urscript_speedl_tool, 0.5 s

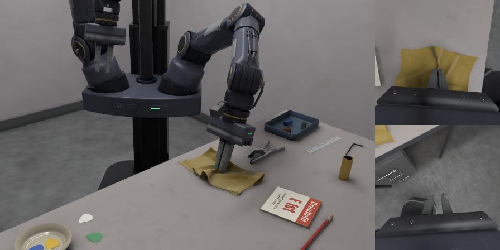R -236 330 1079, -7 95 -32, -95 -16 -28, 18. L 98 502 838, -21 96 -21, -70 0 71, 3. Camera 1278, 1 42 91, 100 -3 0

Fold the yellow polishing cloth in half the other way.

speedl(in_tool([0.000, 0.000, 0.000, 0.00, 0.00, 0.00]), a=5) # right
rq_move(214) # right
speedl(in_tool([0.008, -0.007, -0.026, 0.00, 0.01, 0.00]), a=5) # left
rq_move(255) # left
